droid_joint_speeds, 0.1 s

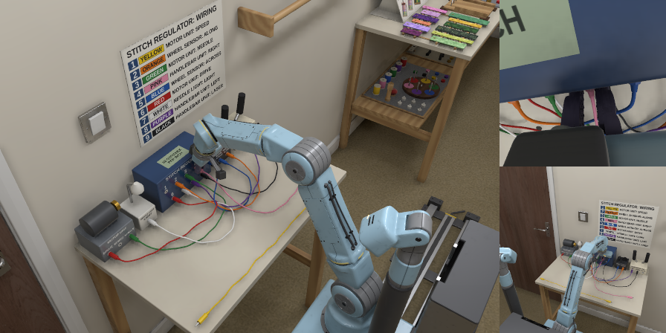R joints 8 26 7 81 -20 64 -18, 651 -29 933, 32 0 -95, 0 -100 0, 11. Torso joints 310. Base. Camera -134 749 1939, 44 -59 -67, -80 -59 -1

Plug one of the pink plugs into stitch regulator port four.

[-0.02, 0.02, -0.01, -0.02, -0.03, 0.00, 0.01, 0.63, 0.000, 0.000, 0.000, 0.00]
